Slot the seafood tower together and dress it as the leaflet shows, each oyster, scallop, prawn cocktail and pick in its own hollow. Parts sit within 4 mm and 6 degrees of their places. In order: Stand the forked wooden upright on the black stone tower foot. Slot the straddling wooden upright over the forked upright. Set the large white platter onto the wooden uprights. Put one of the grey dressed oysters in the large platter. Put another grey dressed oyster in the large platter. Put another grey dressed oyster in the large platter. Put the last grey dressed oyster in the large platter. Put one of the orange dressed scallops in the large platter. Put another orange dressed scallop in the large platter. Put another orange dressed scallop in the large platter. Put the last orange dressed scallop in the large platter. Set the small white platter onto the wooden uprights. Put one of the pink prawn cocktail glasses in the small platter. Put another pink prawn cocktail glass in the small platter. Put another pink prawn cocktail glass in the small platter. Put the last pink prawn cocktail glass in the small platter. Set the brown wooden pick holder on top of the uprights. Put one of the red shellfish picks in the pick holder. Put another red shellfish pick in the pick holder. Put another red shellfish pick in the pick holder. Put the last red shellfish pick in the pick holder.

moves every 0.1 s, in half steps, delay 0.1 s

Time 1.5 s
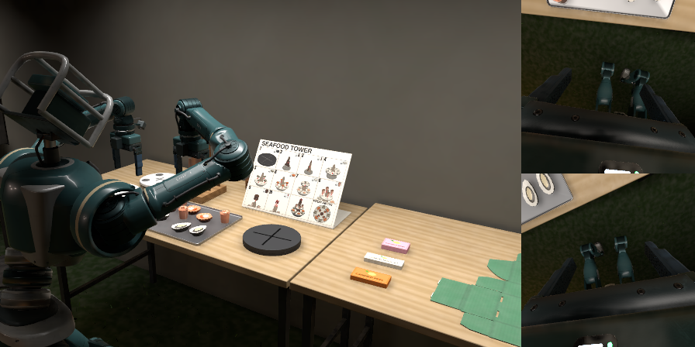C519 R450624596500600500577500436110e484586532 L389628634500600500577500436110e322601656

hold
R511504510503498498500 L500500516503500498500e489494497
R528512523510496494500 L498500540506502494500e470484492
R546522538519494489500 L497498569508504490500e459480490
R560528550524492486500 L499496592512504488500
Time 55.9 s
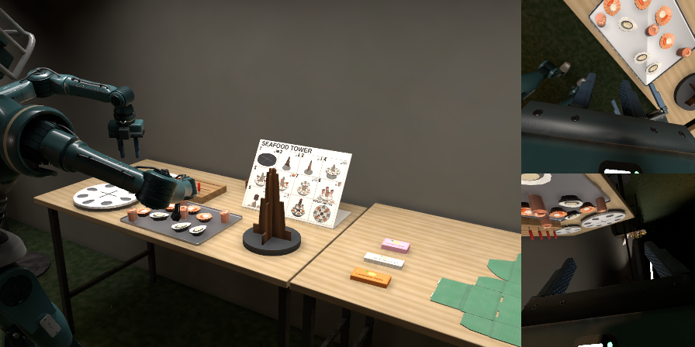C519 R410652637440537571424501435110e436604528 L388620649499598521600500504040e317558658

L466524527502526504500
L457528533502532506495
L452532537503536507500
L457532537503536507500
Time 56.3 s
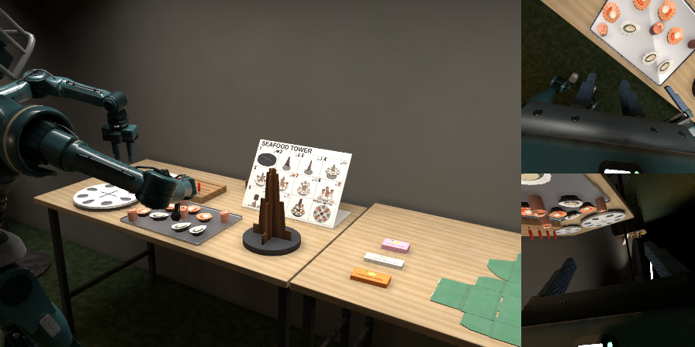C519 R410652637440537571424501435110e436604528 L380625655500597523598504483038e310560664

L455532538503536507500e455506527
L452530537503536507500
L452530537502534506500
L455532534500532506503
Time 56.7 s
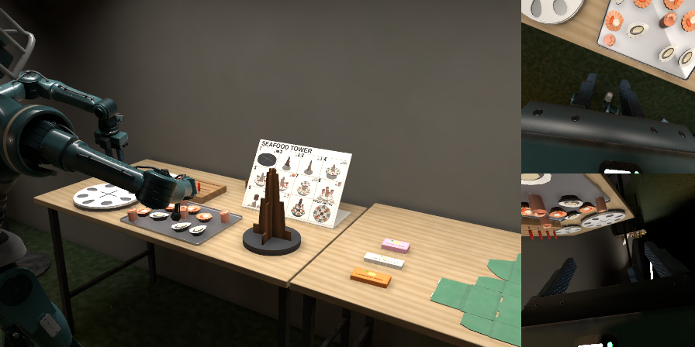C519 R410652637440537571424501435110e436604528 L370632663502597525590510457038e301561670

L454536534501534508500
L454534536503534507494
L453534539503534507500e452506515
L452534537502536506494
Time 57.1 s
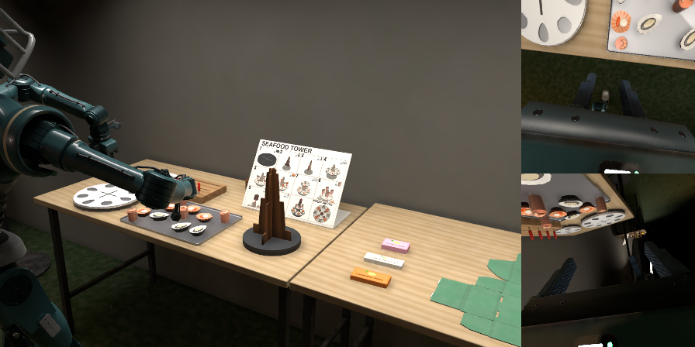C519 R410652637440537571424501435110e436604528 L360640671503597526575515436036e290565675

L458534535502534506500
L462534533503534507500
L459534536503534507500
L453532539503534507500
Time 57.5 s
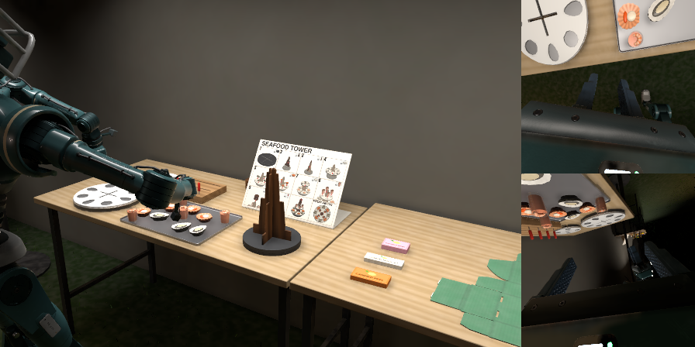C519 R410652637440537571424501435110e436604528 L351647679505596527554519418034e280567678

L453532539502534506500e452506505
L455534538502536506503
L459532536503534507500
L458532535503534507494
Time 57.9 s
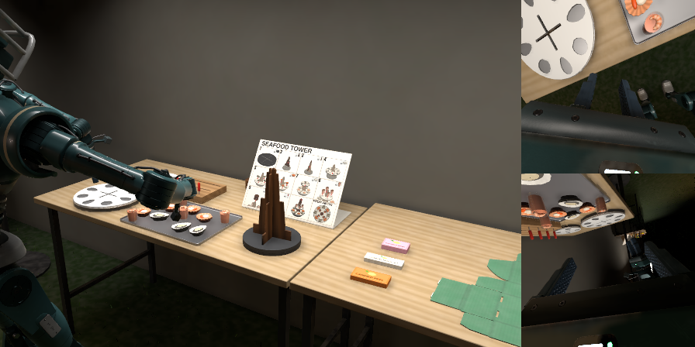C519 R410652637440537571424501435110e436605528 L341655688508596527530523408037e270570679

L456532535502534506500
L454532534502534506500
L452532537503536507500e462506498
L451532538503536507500
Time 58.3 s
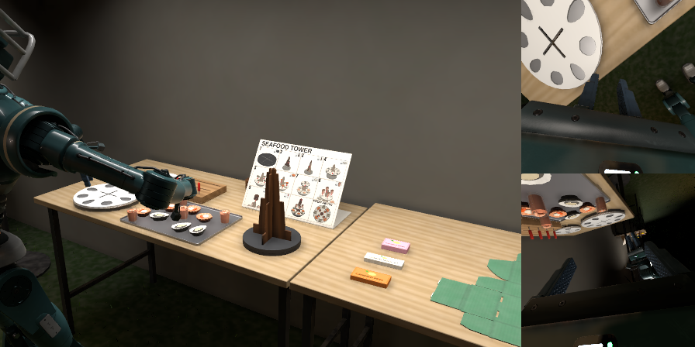C519 R410652637440537571424501435110e436604528 L331662695510596526504526403031e261573679

L452532537503536507500e456522494
L455536532502536506500e451538492
L457532531502534506503
L457530533504532505497
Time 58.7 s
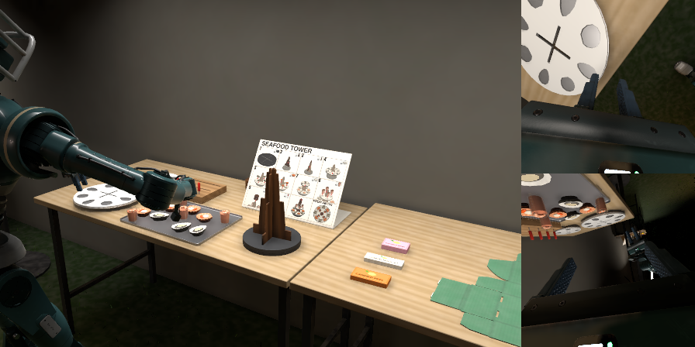C519 R410652637440537571424501435110e437605527 L321669703513596525477527407031e252577678

L460530529503530507500
L464528528502528506500
L473522524502522504500e480518493
L481516517502516504500
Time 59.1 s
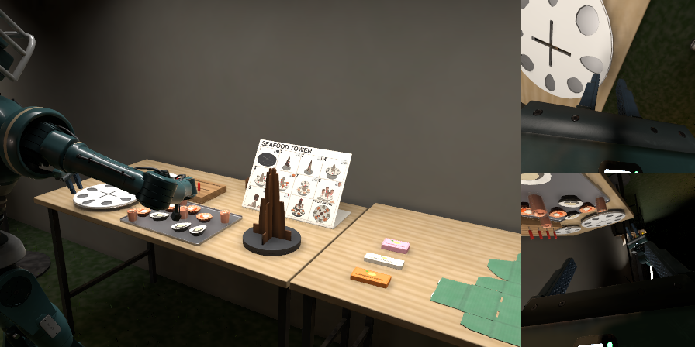C519 R410652637440537571424501435110e437605527 L313675710514596524456528415028e247580677

L489508509
hold
hold
hold
hold
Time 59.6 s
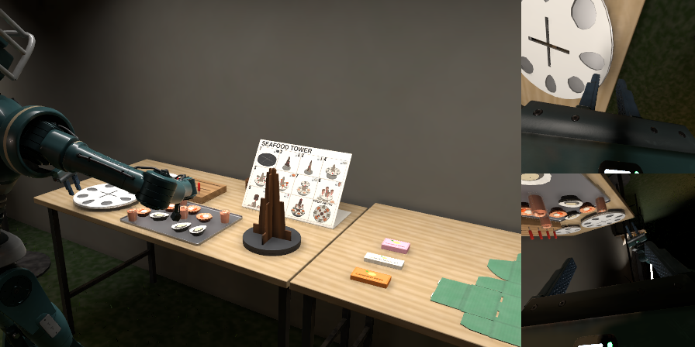C519 R410652637440537571424501435110e436605528 L311677711514596524451527417028e245582676

hold
L502498499
hold
L503500501
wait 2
